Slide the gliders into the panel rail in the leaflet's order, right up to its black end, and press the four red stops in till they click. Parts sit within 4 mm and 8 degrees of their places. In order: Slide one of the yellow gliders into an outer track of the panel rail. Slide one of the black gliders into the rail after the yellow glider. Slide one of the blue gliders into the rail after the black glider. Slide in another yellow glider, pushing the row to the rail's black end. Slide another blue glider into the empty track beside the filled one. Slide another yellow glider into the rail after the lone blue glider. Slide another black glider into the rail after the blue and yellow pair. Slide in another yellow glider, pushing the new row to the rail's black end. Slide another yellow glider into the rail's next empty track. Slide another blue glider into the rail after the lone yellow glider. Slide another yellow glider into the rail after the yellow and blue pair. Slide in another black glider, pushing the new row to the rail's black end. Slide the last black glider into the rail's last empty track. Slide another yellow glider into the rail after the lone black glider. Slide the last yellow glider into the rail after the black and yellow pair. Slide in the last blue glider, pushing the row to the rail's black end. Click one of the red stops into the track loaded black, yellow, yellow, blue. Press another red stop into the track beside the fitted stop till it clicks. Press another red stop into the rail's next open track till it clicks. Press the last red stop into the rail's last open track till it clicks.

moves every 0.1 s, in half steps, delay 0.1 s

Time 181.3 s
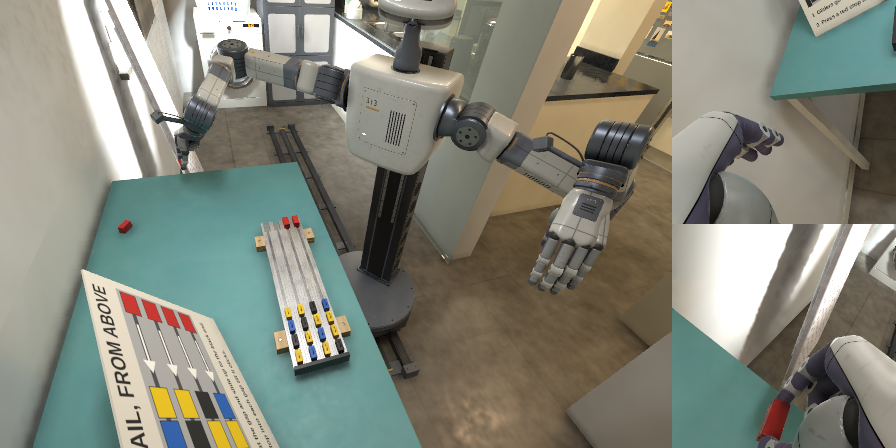C541 R389642481478597487447499585016t515524624i515567625m506544563r490542557l478542551e423583546 L602604354501600499554500584096t515512623i521394624m504394625r487393622l472396602e667608411

Rm500501499r500501499 B501500501
B504504511
L498500499 B510512528
B516519542
B518520546
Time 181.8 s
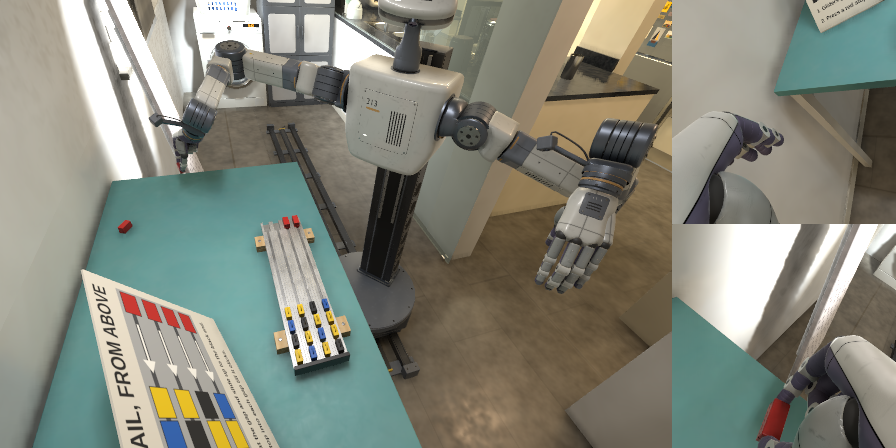C541 R390643474479597486444500583017t515524624i515567625m506545562r490543556l478542551e422583539 L607604354501600499551500586096t515512623i521394624m504394625r487393622l472396602e671608412

B515516537
B507508518
hold
hold
